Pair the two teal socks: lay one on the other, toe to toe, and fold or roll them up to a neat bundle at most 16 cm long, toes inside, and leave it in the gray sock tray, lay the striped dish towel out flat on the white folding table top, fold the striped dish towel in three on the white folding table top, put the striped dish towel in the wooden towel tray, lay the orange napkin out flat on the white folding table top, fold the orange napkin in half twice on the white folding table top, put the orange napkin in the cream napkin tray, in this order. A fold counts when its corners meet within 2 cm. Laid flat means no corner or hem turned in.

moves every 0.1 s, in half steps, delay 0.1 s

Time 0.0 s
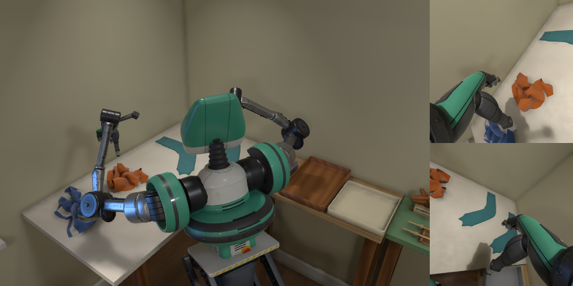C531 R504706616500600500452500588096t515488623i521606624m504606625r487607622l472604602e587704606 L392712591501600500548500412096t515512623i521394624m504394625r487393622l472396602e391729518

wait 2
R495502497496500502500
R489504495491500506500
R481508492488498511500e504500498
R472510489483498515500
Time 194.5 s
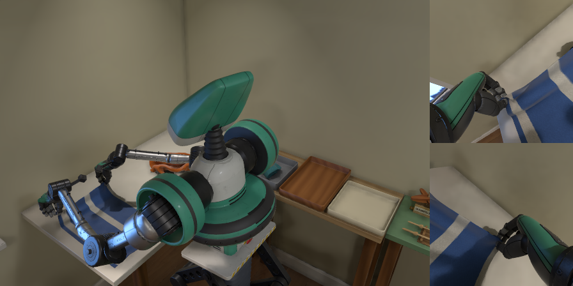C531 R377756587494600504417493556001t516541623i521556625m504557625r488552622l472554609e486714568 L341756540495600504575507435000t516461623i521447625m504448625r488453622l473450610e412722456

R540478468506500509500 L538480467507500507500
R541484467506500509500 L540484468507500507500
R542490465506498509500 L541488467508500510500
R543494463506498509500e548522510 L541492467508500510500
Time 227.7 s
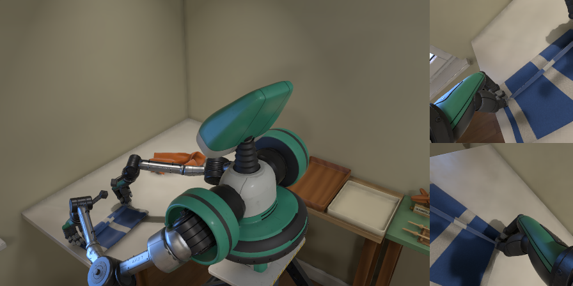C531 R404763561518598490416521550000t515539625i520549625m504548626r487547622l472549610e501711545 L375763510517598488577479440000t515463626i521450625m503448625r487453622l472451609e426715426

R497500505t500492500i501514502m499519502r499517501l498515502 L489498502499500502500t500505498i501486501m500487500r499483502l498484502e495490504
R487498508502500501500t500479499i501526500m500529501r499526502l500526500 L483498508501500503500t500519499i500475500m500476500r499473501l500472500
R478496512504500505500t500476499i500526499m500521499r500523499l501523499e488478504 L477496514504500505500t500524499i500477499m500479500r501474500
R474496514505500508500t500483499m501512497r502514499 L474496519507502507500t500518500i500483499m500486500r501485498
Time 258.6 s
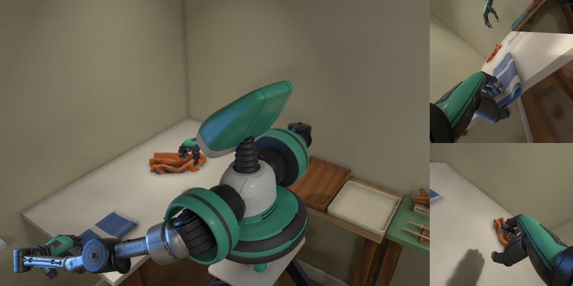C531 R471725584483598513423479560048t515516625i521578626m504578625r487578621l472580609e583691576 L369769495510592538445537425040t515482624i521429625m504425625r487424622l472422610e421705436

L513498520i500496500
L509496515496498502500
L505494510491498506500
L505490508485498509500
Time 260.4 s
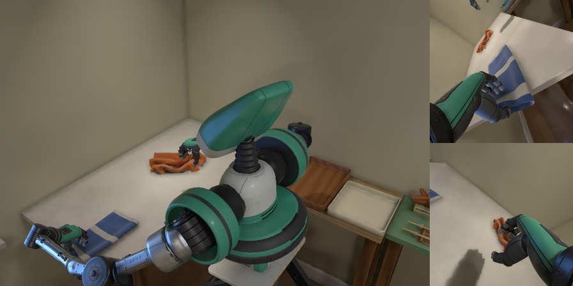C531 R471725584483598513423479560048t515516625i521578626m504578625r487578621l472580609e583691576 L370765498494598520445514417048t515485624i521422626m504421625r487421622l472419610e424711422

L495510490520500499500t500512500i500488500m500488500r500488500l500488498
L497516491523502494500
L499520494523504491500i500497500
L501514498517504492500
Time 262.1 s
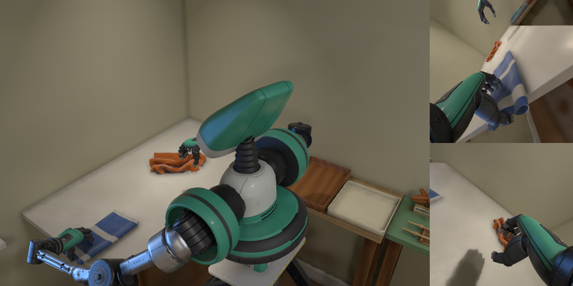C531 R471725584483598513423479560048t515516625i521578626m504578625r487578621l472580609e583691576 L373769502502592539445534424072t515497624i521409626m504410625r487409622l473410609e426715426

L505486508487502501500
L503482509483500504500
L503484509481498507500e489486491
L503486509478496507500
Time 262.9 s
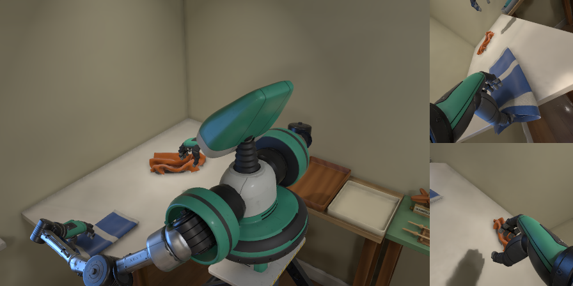C531 R471725584483598513423479560048t515516625i521578626m504578625r487578621l472580609e583691576 L374764504497598518445513418072t515497624i521409626m504410625r487409622l473410609e423711425

hold
hold
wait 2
L497498493501498503500
L492496487502496504500
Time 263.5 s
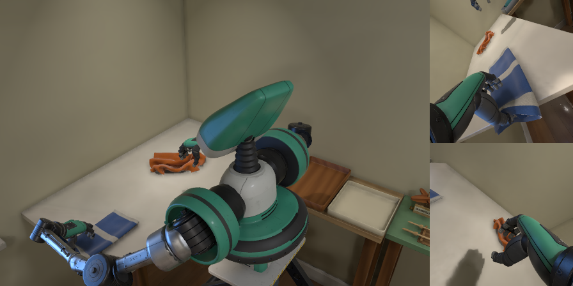C531 R471725584483598513423479560048t515516625i521578626m504578625r487578621l472580609e583691576 L374764504497598518445514418072t515497624i521409626m504410625r487409622l473410609e423711425

L486496481504494505500
L483498475505494508500
L481500471506496506500
L477502469508498503500
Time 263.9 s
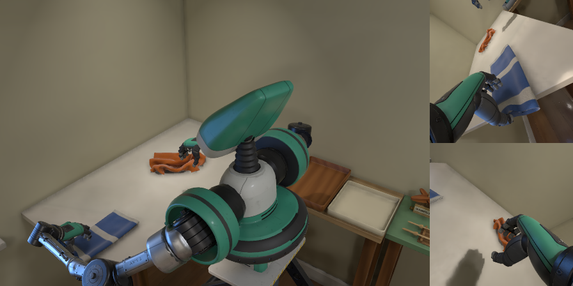C531 R471725584483598513423479560048t515516625i521578626m504578625r487578621l472580609e583691576 L371763500492598520448513416072t515497624i521409626m504410625r487409622l473410609e424712421

L481506474511500502500
L487508480513502501500
L494516484518504498500
L498522489522506495500
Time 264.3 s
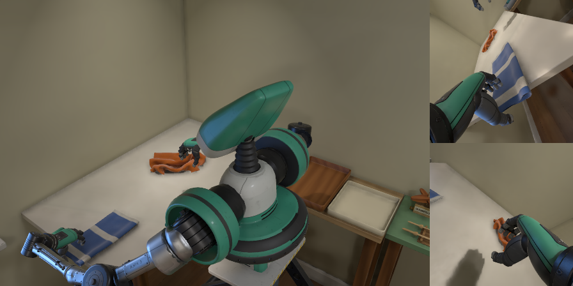C531 R471725584483598513423479560048t515516625i521578626m504578625r487578621l472580609e583691576 L367764495490595528448519417072t515497624i521409626m504410625r487409622l473410609e425712418

L500520496520506494500
L503514499519506493500
L504508500513504494500
L504506500509502497500
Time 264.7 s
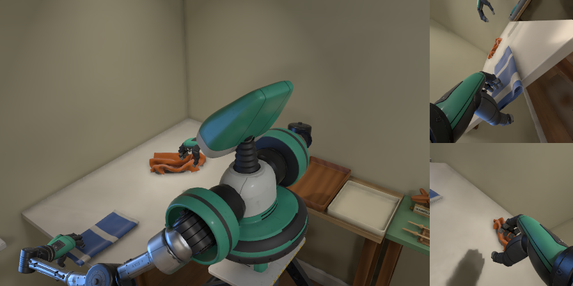C531 R471725584483598513423479560048t515516625i521578626m504578625r487578621l472580609e583691576 L367768494496590543445534423072t515497624i521409626m504410625r487409622l473410609e425714421

hold
hold
hold
L500502500
L499506502499500497500
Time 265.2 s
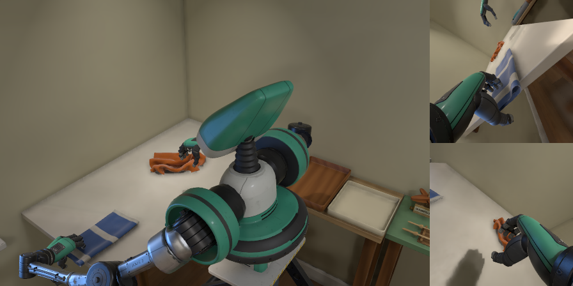C531 R471725584483598513423479560048t515516625i521578626m504578625r487578621l472580609e583691576 L368769494497588547445538426072t515497624i521409626m504410625r487409622l473410609e426714423

L499508502
hold
L502502501
L504502505
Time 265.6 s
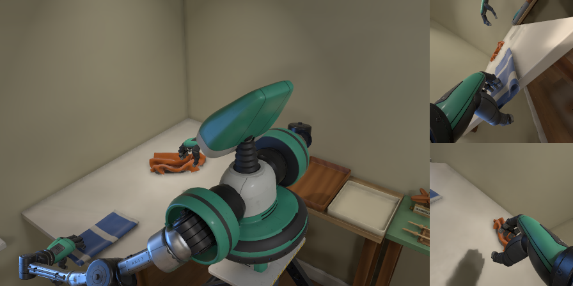C531 R471725584483598513423479560048t515516625i521578626m504578625r487578621l472580609e583691576 L368770495499588547445538425073t515497624i521409626m504410625r487409622l473410609e425713425

L506502509
L508502510
L506500506
hold
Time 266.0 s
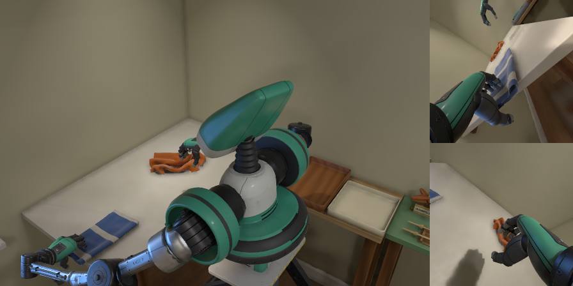C531 R471725584483598513423479560048t515516625i521578626m504578625r487578621l472580609e583691576 L369771496499588547445538426072t515497624i521409626m504410625r487409622l473410609e426714425

L500500500
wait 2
L500494500
L503488499
L503490502499500502500
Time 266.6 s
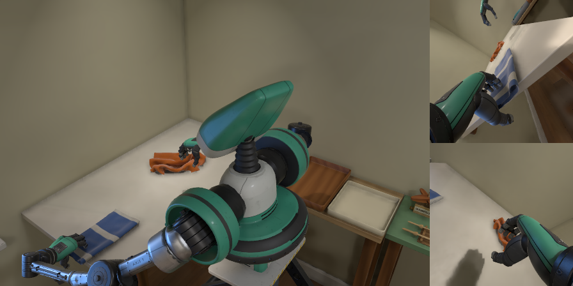C531 R471725584483598513423479560048t515516625i521578626m504578625r487578621l472580609e583691576 L369770496499588547445538425072t515497624i521409626m504410625r487409622l473410609e426714424

L504494505
L508496510
L510498514
L510500514
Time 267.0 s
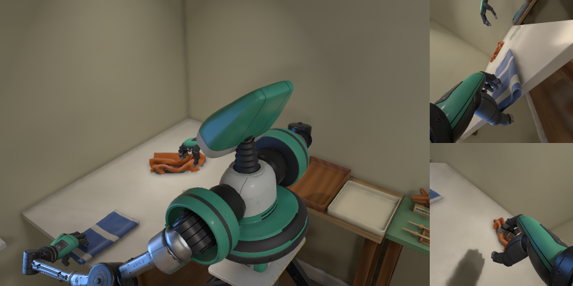C531 R471725584483598513423479560048t515516625i521578626m504578625r487578621l472580609e583691576 L371769498498589546445538425072t515497624i521409626m504410625r487409622l473410609e427716423

L510502511
L506500506
hold
hold
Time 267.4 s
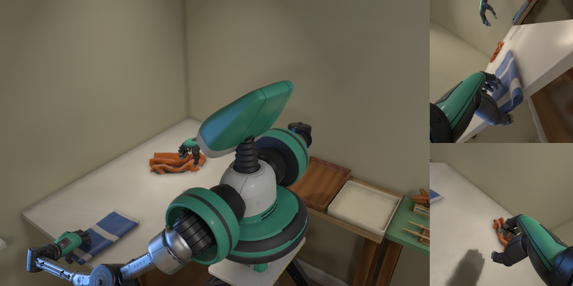C531 R471725584483598513423479560048t515516625i521578626m504578625r487578621l472580609e583691576 L372769500498589546445538425072t515497624i521409626m504410625r487409622l473410609e427716423

hold
L500500500503502499500
L501502498506502499500
L503504499507504497500
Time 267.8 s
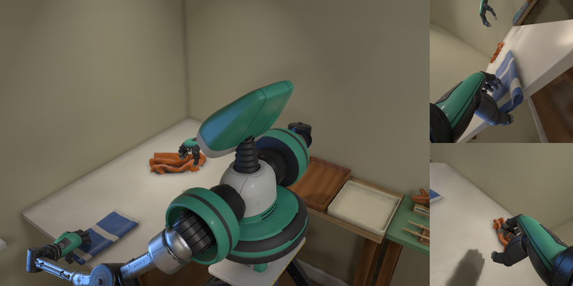C531 R471725584483598513423479560048t515516625i521578626m504578625r487578621l472580609e583691576 L372769500499588547445539426072t515497624i521409626m504410625r487409622l473410609e427716423

L503504499508506495500
L502502504508504495500
L506502506
L509500508
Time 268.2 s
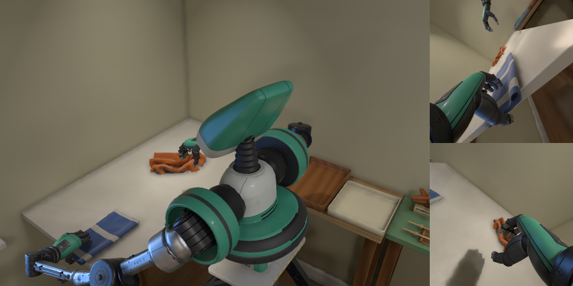C531 R471725584483598513423479560048t515516625i521578626m504578625r487578621l472580609e583691576 L373770501502585552444544430072t515497624i521409626m504410625r487409622l473410609e427716427

L507500507
L505498508497500501500
L505496508
L502490504494498501500
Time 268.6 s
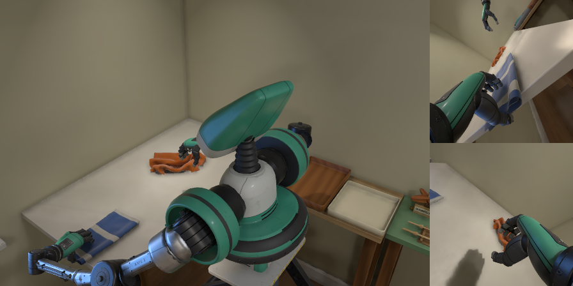C531 R471725584483598513423479560048t515516625i521578626m504578625r487578621l472580609e583691576 L374770502502586551444543429072t515497624i521409626m504410625r487409622l473410609e427716426

L501488503493498503500
L502488501492498502500
L501488503492498502500
L500488504490498501500
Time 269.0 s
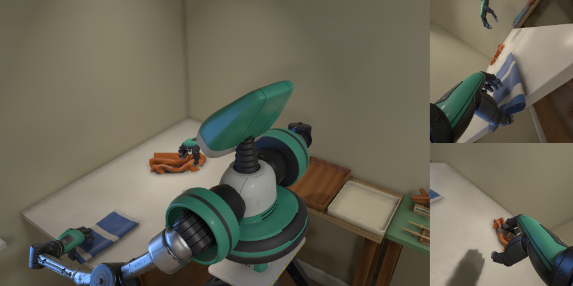C531 R471725584483598513423479560048t515516625i521578626m504578625r487578621l472580609e583691576 L374767503500589546444538426072t515497624i521409626m504410625r487409622l473410609e427717423

L501486506489498502500
L501486506486496503500
L503490507486496503500
L502492508486498503500
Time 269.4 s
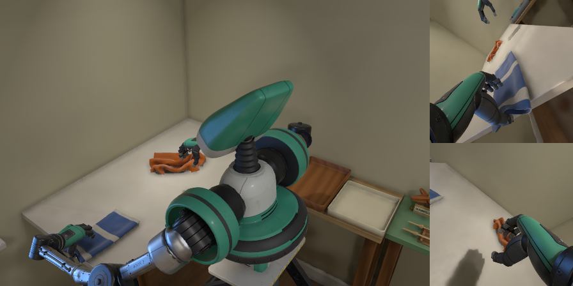C531 R471725584483598513423479560048t515516625i521578626m504578625r487578621l472580609e583691576 L374765503498593538446530422072t515497624i521409626m504410625r487409622l473410609e427716422

L503492509484498502500
L503494509484496502500
L503494509487498501500
L505496508490498501500
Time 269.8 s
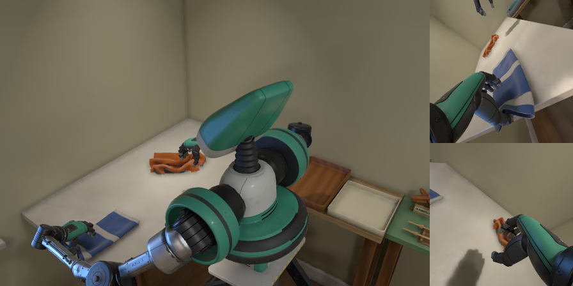C531 R471725584483598513423479560048t515516625i521578626m504578625r487578621l472580609e583691576 L375764505496596527447521418072t515497624i521409626m504410625r487409622l473410609e426714422

L505496508492498502500
L504498505494500501500
hold
hold
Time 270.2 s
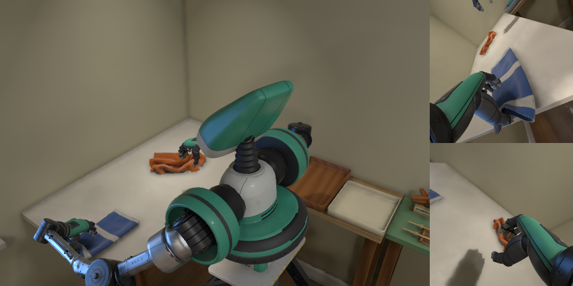C531 R471725584483598513423479560048t515516625i521578626m504578625r487578621l472580609e583691576 L376764506495597522447516417072t515497624i521409626m504410625r487409622l473410609e425713424

hold
L496500495t500498500i500502500m500502500r500502500l500501500
L493502488t500495500i500504500m500505500r500504500l500504500
L490502486i500504500r500504500l499503500
L492502487t500496500i500504500m500505500r500504500l499500499
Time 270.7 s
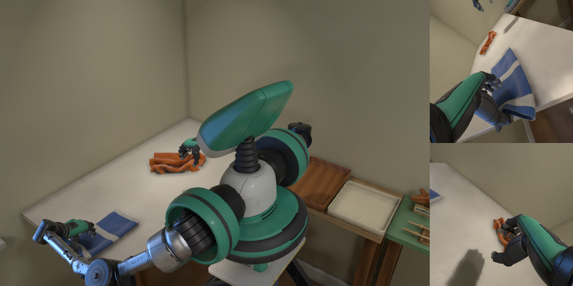C531 R471725584483598513423479560048t515516625i521578626m504578625r487578621l472580609e583691576 L375764505495597522447516417067t515494624i521412626m504413625r487412622l474416611e425713423

L490500489t500496500i500504500m500505500r500505500l499497498
L493500488t500496500i500504500m500505500l499497498
L494500491t500496500i500505500m500505500r500505500l499492498
L495500492t500496500i500505500m500505500r500505500
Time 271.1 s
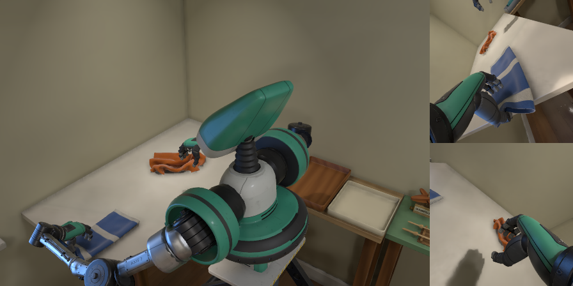C531 R471725584483598513423479560048t515516625i521578626m504578625r487578621l472580609e583691576 L373764502495597522447516417057t515490624i521417626m504419625r487417622l473418611e425713423

Lt500496500i500505500m500505500r500505500
Lt500496500i500505500m500505500r500505500
Lt500496500i500505500m500505500r500505500
L500500500t500496500i500505500m500505500r500505500
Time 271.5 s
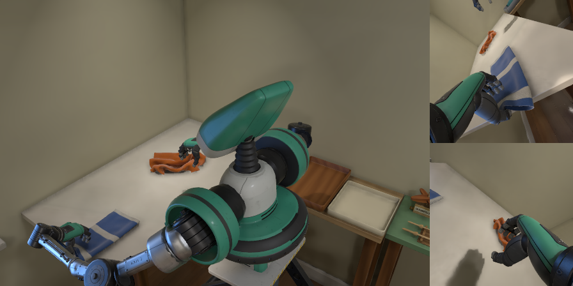C531 R471725584483598513423479560048t515516625i521578626m504578625r487578621l472580609e583691576 L372764502495597522447516417048t515486624i521422626m504424625r487422622l472410609e424713423

Lt500496500i500506500m500505500r500506500
Lt500496500i500506500m500505500r500506500
Lt500496500i500506500m500505500r500506500
Lt500496500i500506500m500505500r500506500
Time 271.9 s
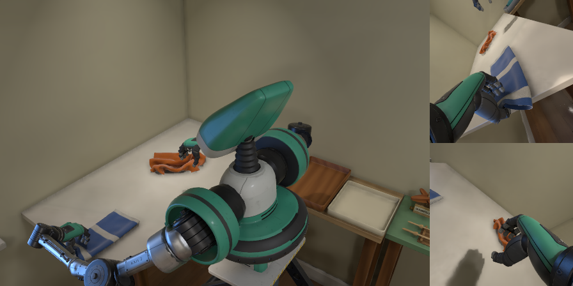C531 R471725584483598513423479560048t515516625i521578626m504578625r487578621l472580609e583691576 L372764502495597522447516417037t515481625i521429626m504430625r487429622l472410609e424712423

Lt500496500i500506500m500505500r500506500
Lt500496500i500506500m500505500r500506500
Lt500495500i500506500m500505500r500506500
Lt500495500i500506500m500505500r500506500
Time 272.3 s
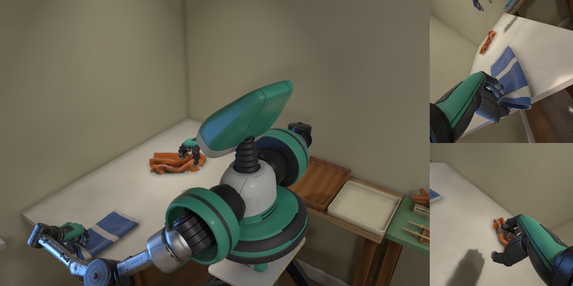C531 R471725584483598513423479560048t515516625i521578626m504578625r487578621l472580609e583691576 L372764502495597522447516417025t515477625i521436626m504436625r487437622l472410609e424712423

Lt500495500i500506500m500505500r500506500
Lt500495500i500506500m500505500r500506500
Lt500495500i500506500m500506500r500506499
Lt500495500i500507500m500506500r500506499
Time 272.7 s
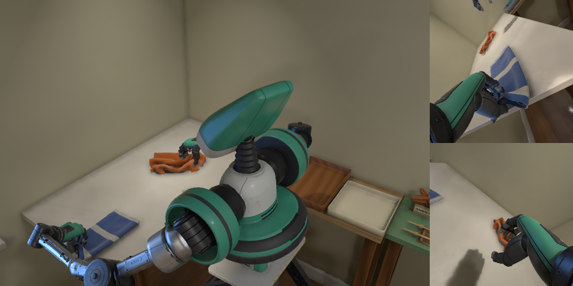C531 R471725584483598513423479560048t515516625i521578626m504578625r487578621l472580609e583691576 L372764502495597522447516417012t515470625i521444626m504443626r488445622l472410609e424712423

Lt500495500i500507499m500506500r500506500
Lt500495500i500507499m500506500r500505500
Lt500494500m500506500r500504500
Lt500493499
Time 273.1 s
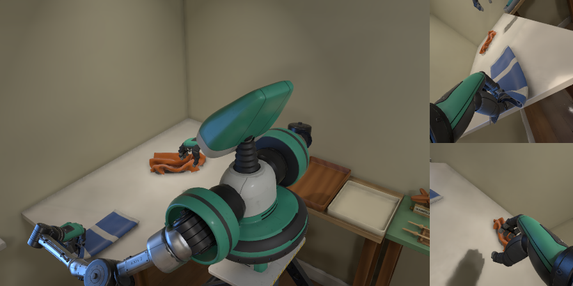C531 R471725584483598513423479560048t515516625i521578626m504578625r487578621l472580609e583691576 L372764502495597522447516417003t515467625i521450626m504449626r487451622l472410609e424713423

Lt500492498m500503498
Lt501485495i499508497m501505497
Lt502479493i498512496m501506496
Lt502479492m501507496
hold
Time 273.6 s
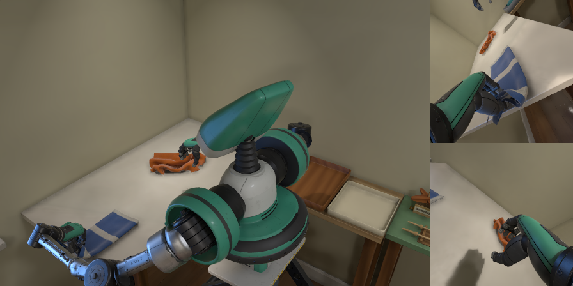C531 R471725584483598513423479560048t515516625i521578626m504578625r487578621l472580609e583691576 L372764502495597522447516417001t515466625i521450626m504451626r487453622l472410609e424712423

hold
hold
L503486502501500498500
L507472504503500495500
L511458505507502493500
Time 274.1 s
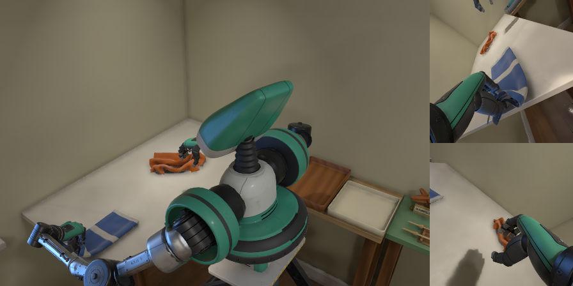C531 R471725584483598513423479560048t515516625i521578626m504578625r487578621l472580609e583691576 L373762502496597523447517417001t515466625i520450625m504451626r487453622l472410609e424712423

L513450506508502491500e494492487
L515446510508500491500
L516446513508498491500
L515444514508498491500
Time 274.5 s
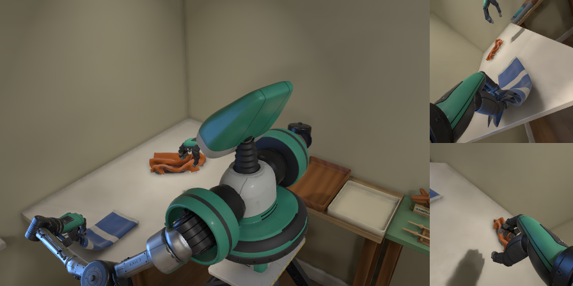C531 R471725584483598513423479560048t515516625i521578626m504578625r487578621l472580609e583691576 L376752504502596528448525418001t515466625i520450625m504451626r487453622l472410609e423711420

L515446517507500493500
L514446519507500493500
L514448519507498493500
L516448520506496494500
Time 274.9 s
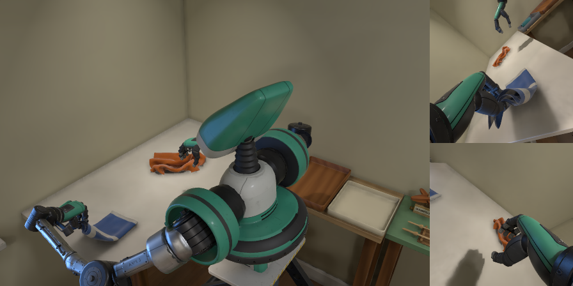C531 R471725584483598513423479560048t515516625i521578626m504578625r487578621l472580609e583691576 L379740508507594533451533419001t515466625i520450625m504451626r487453622l472410609e423710420

L517448521506496494500
L519450522506496494500
L521450523506496494500
L523452524505496496500
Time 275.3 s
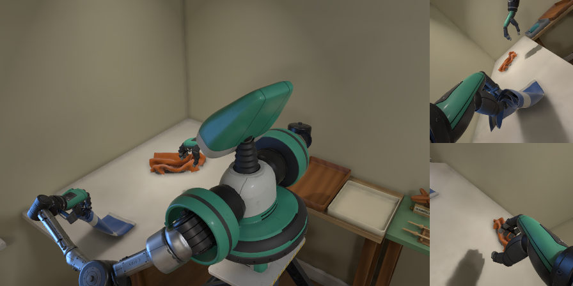C531 R471725584483598513423479560048t515516625i521578626m504578625r487578621l472580609e583691576 L384728513510592538455539419001t515466625i520450625m504451626r487453622l472410609e423710420

L523452524503496495500e496490500
L524452525504496493500
L524452525506496494500
L523454527506494494500
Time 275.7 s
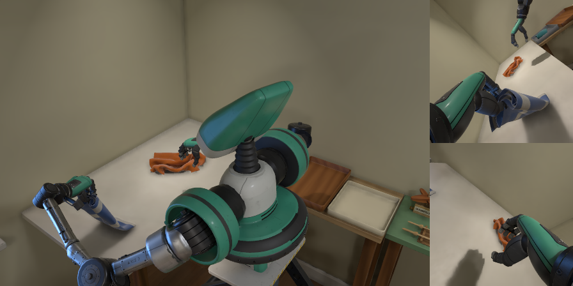C531 R471725584483598513423479560048t515516625i521578626m504578625r487578621l472580609e583691576 L389717519513590542459543419001t515466625i520450625m504451626r487453622l472410609e422708421

L523456527505492496500
L525456528503490495500
L526454529503488492500
L525456531503488492500
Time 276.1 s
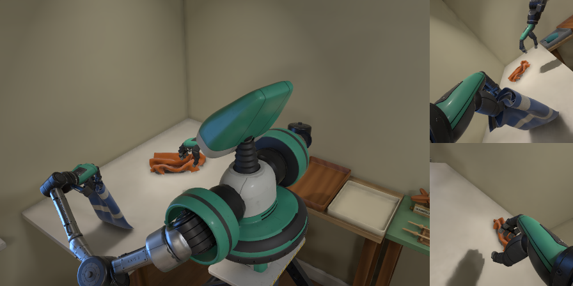C531 R471725584483598513423479560048t515516625i521578626m504578625r487578621l472580609e583691576 L394708525513588545467546418001t515466625i520450625m504451626r487453622l472410609e421707422

L524458530503488495500
L522462529503488495500
L521466526503488495500
L517472518502492497500
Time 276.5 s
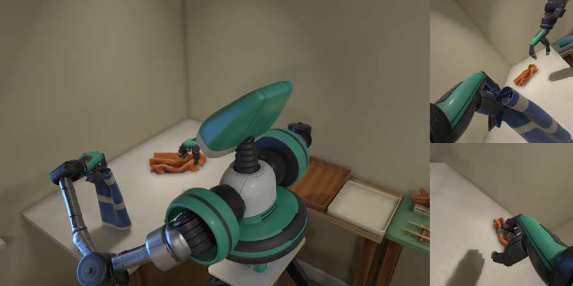C531 R471725584483598513423479560048t515516625i521578626m504578625r487578621l472580609e583691576 L399699532513587548477549416001t514466625i520450625m504451626r487453622l472410609e421706424

L511480512501494498500
L507490507
hold
hold
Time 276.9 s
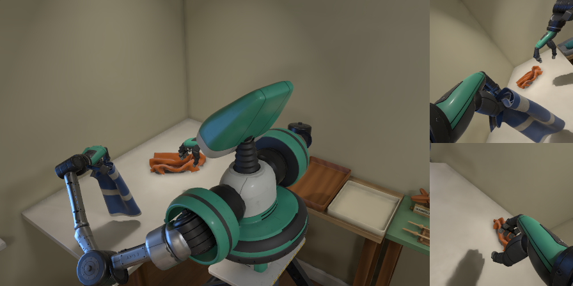C531 R471725584483598513423479560048t515516625i521578626m504578625r487578621l472580609e583691576 L401697534512587548479550416001t514466625i520450625m504451626r487453622l472410609e420706425

hold
hold
hold
hold
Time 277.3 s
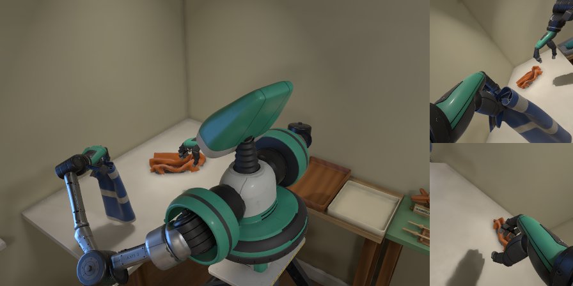C531 R471725584483598513423479560048t515516625i521578626m504578625r487578621l472580609e583691576 L401697534512587548479550416001t514466625i520450625m504451626r487453622l472410609e420706425

hold
hold
hold
hold
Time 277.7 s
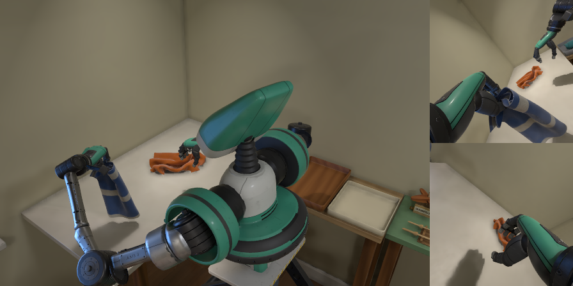C531 R471725584483598513423479560048t515516625i521578626m504578625r487578621l472580609e583691576 L401697534512587548479550416001t514466625i520450625m504451626r487453622l472410609e420706425

hold
hold
hold
hold
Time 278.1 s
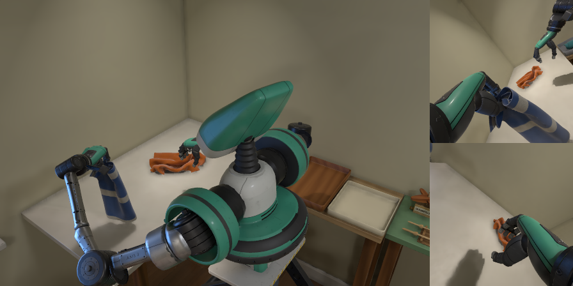C531 R471725584483598513423479560048t515516625i521578626m504578625r487578621l472580609e583691576 L401697534512587548479550416001t514466625i520450625m504451626r487453622l472410609e420706425

hold
hold
hold
hold
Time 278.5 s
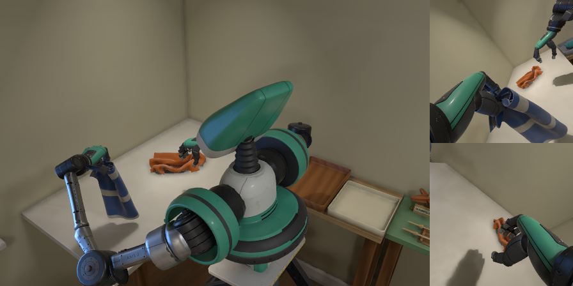C531 R471725584483598513423479560048t515516625i521578626m504578625r487578621l472580609e583691576 L401697534512587548479550416001t514466625i520450625m504451626r487453622l472410609e420706425

hold
hold
hold
hold
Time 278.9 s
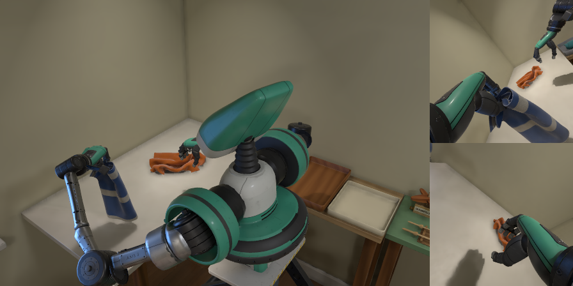C531 R471725584483598513423479560048t515516625i521578626m504578625r487578621l472580609e583691576 L401697534512587548479550416001t514466625i520450625m504451626r487453622l472410609e420706425

hold
hold
hold
hold
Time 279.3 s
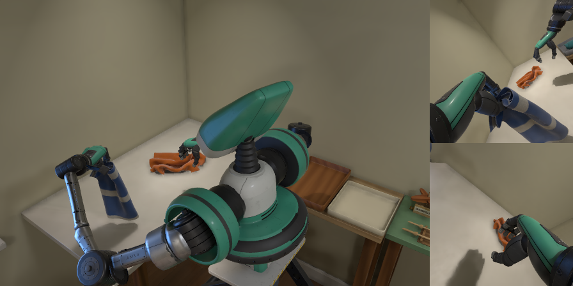C531 R471725584483598513423479560048t515516625i521578626m504578625r487578621l472580609e583691576 L401697534512587548479550416001t514466625i520450625m504451626r487453622l472410609e420706425

hold
hold
hold
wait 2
L504494505500492500500
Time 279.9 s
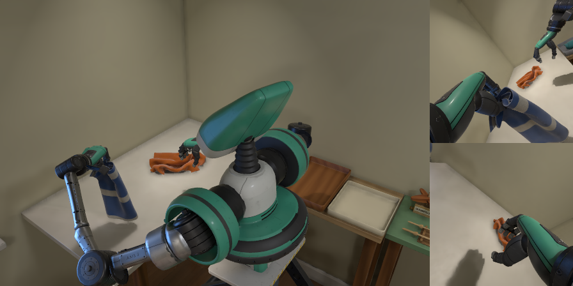C531 R471725584483598513423479560048t515516625i521578626m504578625r487578621l472580609e583691576 L401697534512587548479550416001t514466625i520450625m504451626r487453622l472410609e420706425

L508488513500484500500
L514484519500476500500
L517480521500470500500
L519480522500468500500
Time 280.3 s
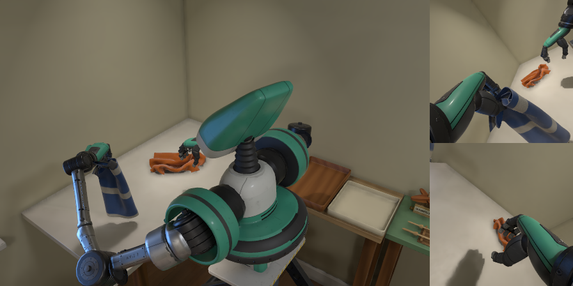C531 R471725584483598513423479560048t515516625i521578626m504578625r487578621l472580609e583691576 L402694537506587549491550414001t514466625i520450625m504451626r487453622l472410609e420706424

L519480522500468500500
L520480525500466500500
L520482525500466500500
L520484525502468501500
